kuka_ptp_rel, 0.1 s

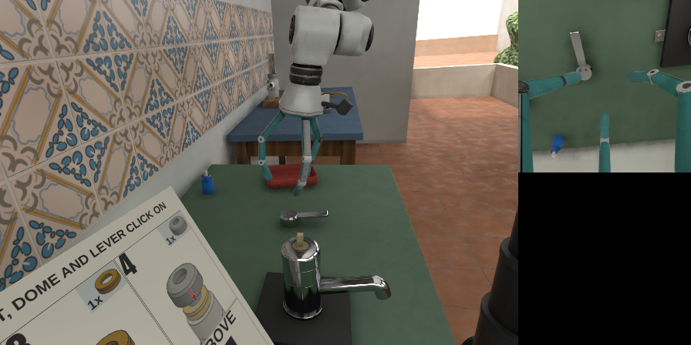R joints 71 54 -100 131 54 -81 51, 457 -186 137, 17 -6 -98, 84 54 11, 78, tips 0 -45 200, 40 23 199, -39 23 199. Torso joints 493. Base. Camera 596 433 426, -11 -92 -39, -98 15 -8

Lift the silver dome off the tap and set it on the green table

PTP_REL {A1 0.40, A2 -3.12, A3 1.73, A4 -1.52, A5 2.74, A6 -1.34, A7 3.39}
